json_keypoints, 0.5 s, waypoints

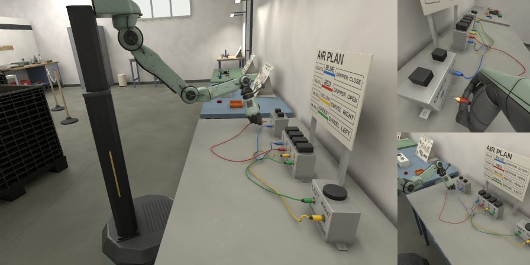R 742 -174 845, 45 1 -89, -52 -81 -28, 1, tips 22 40 128, 25 67 130, 9 55 75, -14 53 67. Base. Camera -55 -1266 1343, 32 87 -38, 93 -36 -5
{"arm": {"points": [687.8, -175.6, 952.1, 747.6, -165.2, 848.0, 736.5, -182.5, 842.1], "thumb": [22.5, 40.3, 128.0], "index": [24.6, 67.1, 130.1], "middle": [8.7, 54.6, 74.8], "ring": [-13.5, 52.7, 66.8]}, "base": [0.0, 0.0, 0.000]}

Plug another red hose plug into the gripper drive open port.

{"arm": {"points": [700.8, -183.2, 953.1, 759.7, -172.8, 848.6, 749.2, -189.2, 843.0], "thumb": [24.4, 52.0, 122.2], "index": [26.4, 56.2, 124.3], "middle": [8.7, 53.7, 75.8], "ring": [-13.6, 51.7, 67.7]}, "base": [-0.1, 0.0, 0.000]}
